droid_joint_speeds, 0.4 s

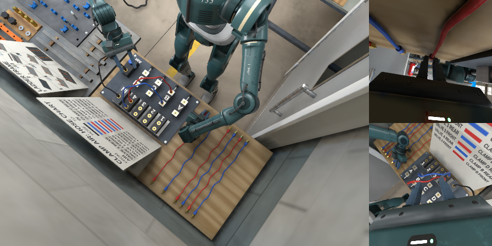R joints 86 47 -73 116 88 -66 9, 462 -68 309, 31 54 -79, 87 -50 0, 43. L joints 70 36 -107 66 112 -103 29, 350 274 22, -79 0 -62, 0 -100 0, 12. Torso joints 485. Base. Camera 640 366 1208, -15 -12 -98, -62 79 0

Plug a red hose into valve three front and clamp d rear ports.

[0.00, 0.00, 0.00, 0.00, 0.00, 0.00, 0.00, 0.61, 0.14, 0.08, 0.07, 0.15, 0.01, -0.07, 0.09, 1.00, 0.000, 0.000, 0.000, 0.000]
